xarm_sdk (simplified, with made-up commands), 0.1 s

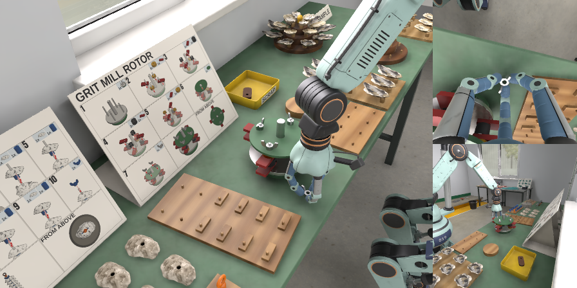R 336 310 769, 0 0 -100, 42 91 0, 14, tips 0 -15 147, 12 8 147, -13 8 147. Base. Camera 200 930 1441, 39 -66 -65, -88 -47 -6
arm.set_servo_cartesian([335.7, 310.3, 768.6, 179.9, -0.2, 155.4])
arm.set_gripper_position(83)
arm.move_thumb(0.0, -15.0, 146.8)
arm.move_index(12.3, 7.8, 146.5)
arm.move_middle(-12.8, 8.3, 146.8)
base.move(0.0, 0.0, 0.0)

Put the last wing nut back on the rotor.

arm.set_servo_cartesian([335.9, 309.3, 805.4, 179.9, -0.2, 155.4])
arm.set_gripper_position(3)
arm.move_thumb(0.0, -2.4, 141.0)
arm.move_index(-0.3, -1.0, 138.8)
arm.move_middle(-1.2, 0.3, 139.2)
base.move(0.1, -0.1, 0.0)
